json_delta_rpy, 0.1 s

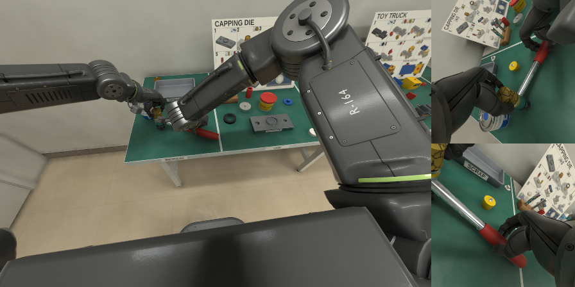R 496 18 36, 0 0 -100, 92 -40 0, 19, tips 13 21 104, 20 53 105, 6 53 104, -9 36 47, -18 35 43. L 546 158 99, 7 15 -99, -70 72 6, 18, tips 13 -17 104, 13 -59 105, 6 -37 54, -8 -34 49, -18 -34 44. Base. Camera 122 -8 492, 54 -7 -84, -13 -99 0

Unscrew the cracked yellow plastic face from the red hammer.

{"right": {"grip": 0.05}, "left": {"rotation": {"roll": -0.7, "pitch": -1.1, "yaw": 7.0}, "grip": 0.04, "middle": {"middle_x": 0.0, "middle_y": -1.0, "middle_z": -0.6}, "little": {"little_x": -0.2, "little_y": -0.9, "little_z": -0.9}}}
